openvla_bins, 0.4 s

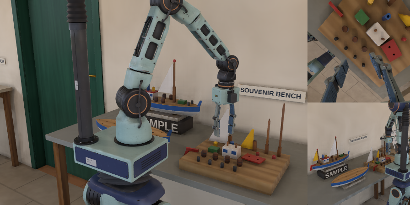R 293 114 1306, 1 97 26, 89 -13 43, 60. Base. Camera 609, -1 -96 -26

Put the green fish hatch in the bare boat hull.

123 144 178 127 74 114 97 128 128 128
